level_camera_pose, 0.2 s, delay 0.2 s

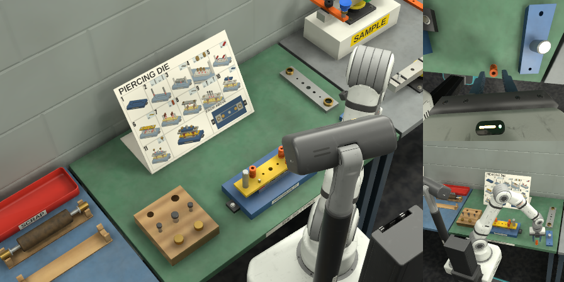R 398 1502 1253, 0 100 0, 65 0 76, 38. Base. Camera 1556, -4 76 65, 100 5 0
R600876563500600500565500576038 B500500500

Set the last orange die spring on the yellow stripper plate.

R600881563500600500565500576011
